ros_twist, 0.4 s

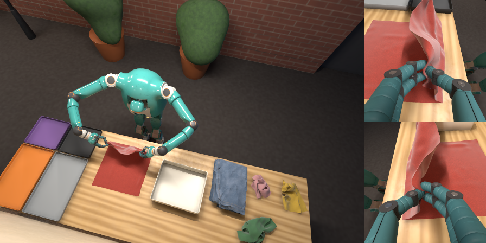R 482 -162 955, 0 74 -67, 100 0 0, 0, tips 0 -9 145, 12 0 146, -12 3 147. L 481 137 955, 1 -74 -67, -100 -1 0, 0, tips 0 8 145, 12 -5 147, -12 -4 147. Base. Camera 962 494 2483, -48 -6 -87, -22 97 5

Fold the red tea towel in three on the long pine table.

right_twist: {linear: {x: 0.000, y: 0.000, z: 0.000}, angular: {x: 0.00, y: 0.00, z: 0.00}}
right_gripper: {position: 0.000}
right_thumb: {thumb_x: 0.000, thumb_y: 0.000, thumb_z: 0.000}
right_index: {index_x: 0.000, index_y: 0.000, index_z: 0.000}
right_middle: {middle_x: 0.000, middle_y: 0.000, middle_z: 0.000}
left_twist: {linear: {x: 0.000, y: 0.000, z: 0.000}, angular: {x: 0.00, y: 0.00, z: 0.00}}
left_gripper: {position: 0.001}
left_thumb: {thumb_x: 0.000, thumb_y: 0.000, thumb_z: 0.000}
left_index: {index_x: 0.000, index_y: 0.000, index_z: 0.000}
left_middle: {middle_x: 0.000, middle_y: 0.000, middle_z: 0.000}
cmd_vel: {linear: {x: 0.001, y: 0.000}, angular: {z: 0.000}}
